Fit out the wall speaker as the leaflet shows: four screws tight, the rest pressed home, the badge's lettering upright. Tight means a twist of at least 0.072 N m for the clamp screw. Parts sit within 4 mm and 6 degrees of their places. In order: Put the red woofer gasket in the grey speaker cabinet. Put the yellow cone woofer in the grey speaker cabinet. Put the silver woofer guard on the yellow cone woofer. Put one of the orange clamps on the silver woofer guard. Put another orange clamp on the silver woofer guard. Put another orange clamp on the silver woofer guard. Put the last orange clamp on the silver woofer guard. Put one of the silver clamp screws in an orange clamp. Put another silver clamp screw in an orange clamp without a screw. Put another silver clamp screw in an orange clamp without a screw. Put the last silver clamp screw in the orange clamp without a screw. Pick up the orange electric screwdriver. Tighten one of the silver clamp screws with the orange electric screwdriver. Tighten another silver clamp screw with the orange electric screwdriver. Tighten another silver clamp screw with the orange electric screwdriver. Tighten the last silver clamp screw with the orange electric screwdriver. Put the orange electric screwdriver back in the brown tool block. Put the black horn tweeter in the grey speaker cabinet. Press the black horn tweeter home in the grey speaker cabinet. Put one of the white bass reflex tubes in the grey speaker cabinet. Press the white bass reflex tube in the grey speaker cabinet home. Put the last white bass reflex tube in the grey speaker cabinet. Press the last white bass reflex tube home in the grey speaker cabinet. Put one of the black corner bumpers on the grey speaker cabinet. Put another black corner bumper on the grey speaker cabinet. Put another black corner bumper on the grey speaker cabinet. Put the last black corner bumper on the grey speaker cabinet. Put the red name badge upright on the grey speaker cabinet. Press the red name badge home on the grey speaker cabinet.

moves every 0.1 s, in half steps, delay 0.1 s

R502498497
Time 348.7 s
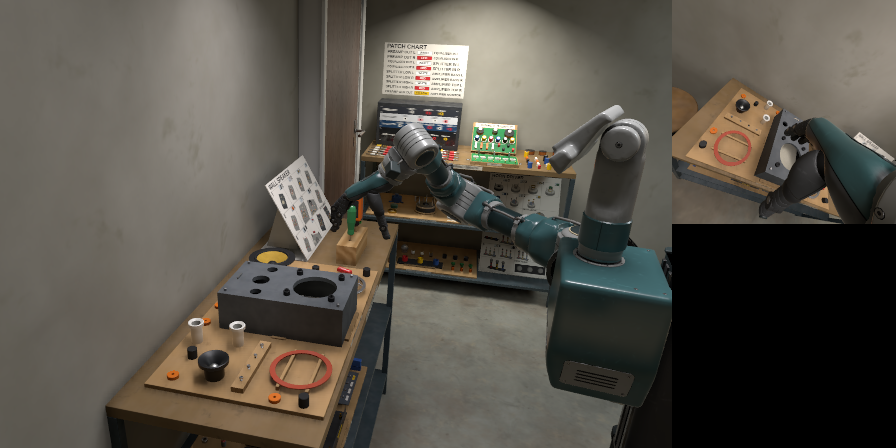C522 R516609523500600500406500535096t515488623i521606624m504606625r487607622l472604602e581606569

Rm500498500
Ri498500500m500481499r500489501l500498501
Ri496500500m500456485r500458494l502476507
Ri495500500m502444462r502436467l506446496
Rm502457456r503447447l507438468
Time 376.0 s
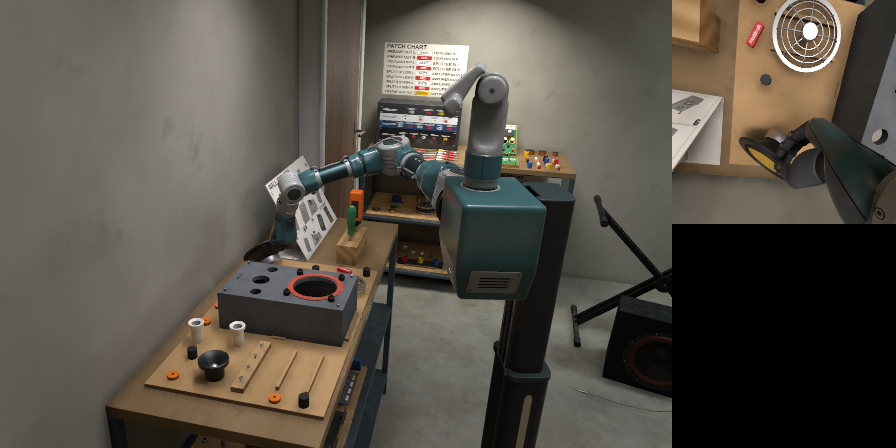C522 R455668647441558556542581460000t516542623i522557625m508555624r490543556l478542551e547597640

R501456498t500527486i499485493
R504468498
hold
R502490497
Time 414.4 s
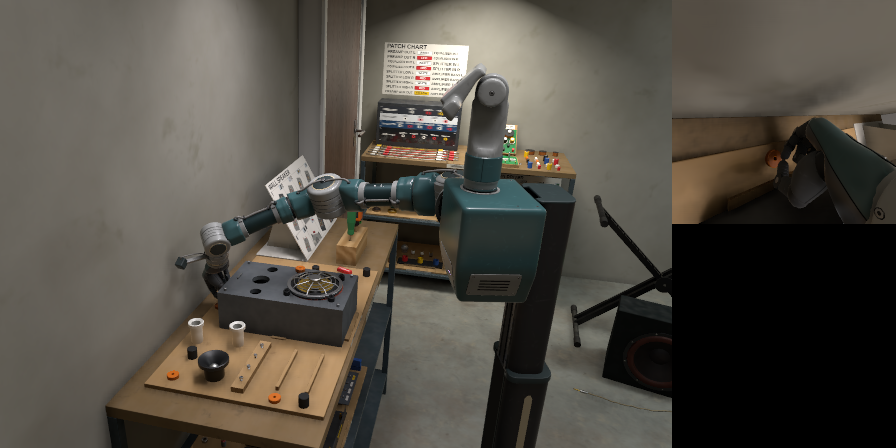C522 R422695595530595490448525581000t518537606i519553608m506544574r490540566l479540559e499614594

R503504500t500488501i498516500
Rt499483500i497520499
R501502498i498514499
Rt499492500
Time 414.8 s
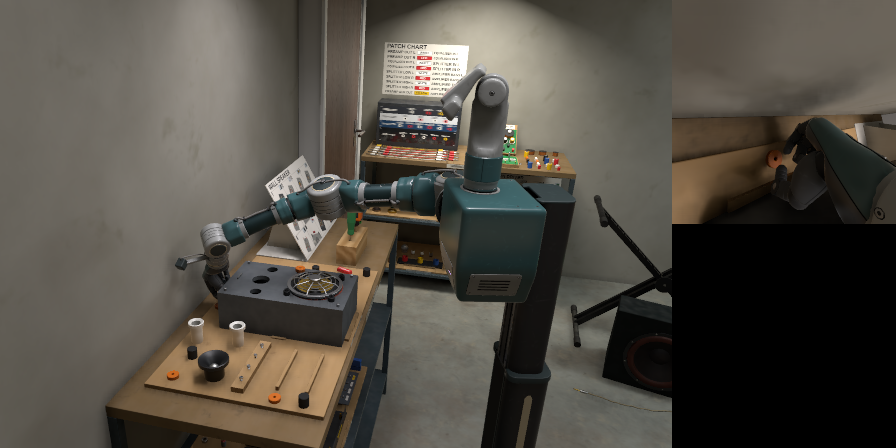C522 R422696595531595490448526581012t518528607i518566608m506544574r490540566l479540559e499615593

Rt499497500
hold
R504500498
R505510497
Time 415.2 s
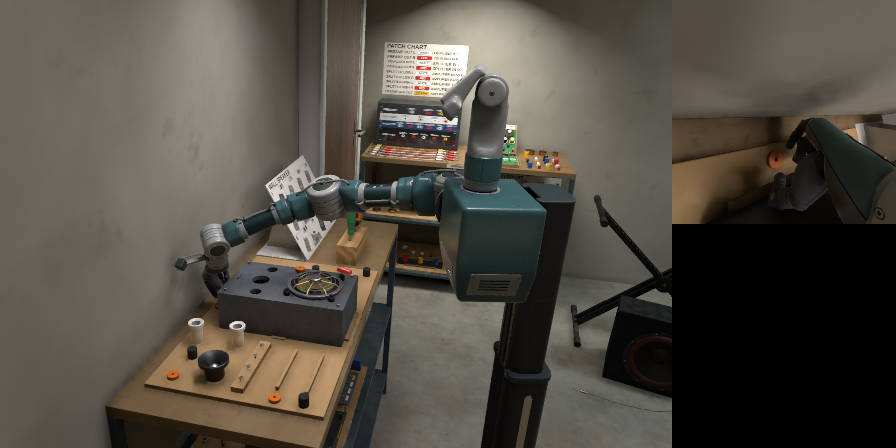C522 R422696595530595490448525581024t516520607i517574607m506544574r490540566l479540559e499615593

R508522493
R508528493
R504526495
R502516497
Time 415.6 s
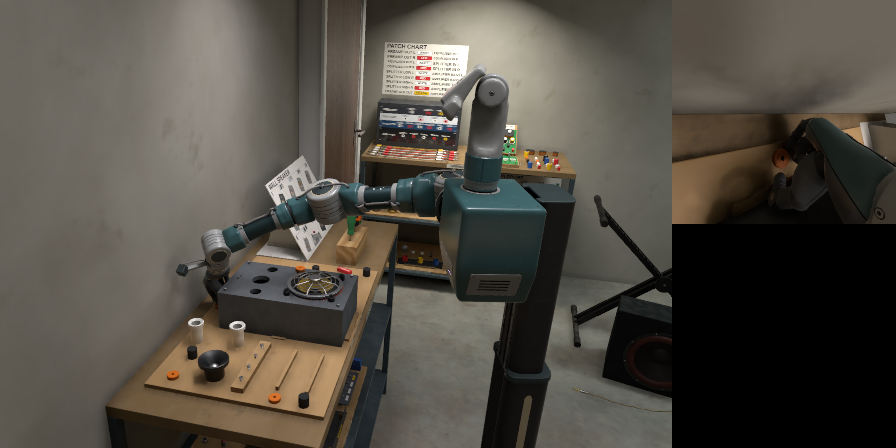C522 R422700594530595490448525582023t516520607i517573606m506544574r490540566l479540559e499617592

Ri499502502
Rt501505500i500497503
hold
Ri500497502
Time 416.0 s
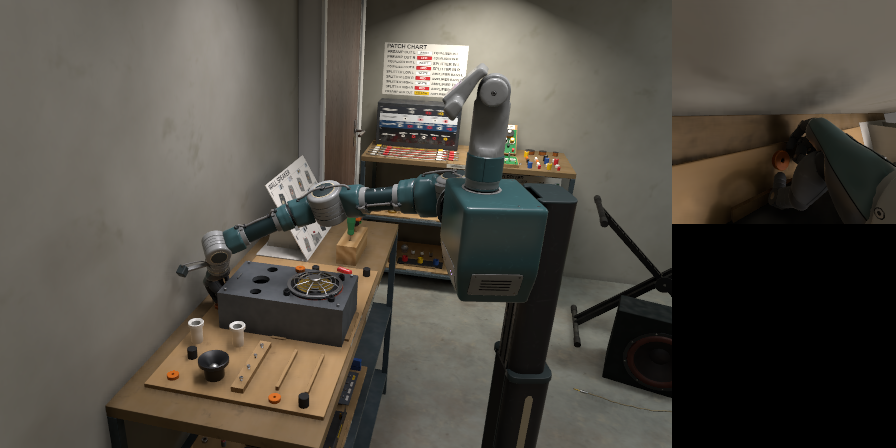C522 R422701595529595491448524582020t517522607i517570606m506544574r490540566l479540559e499618590

Rt500503500i500497502
Ri500497502
Rt500502500
Rt500503499i500496501
Rt501503500
Rt501503500
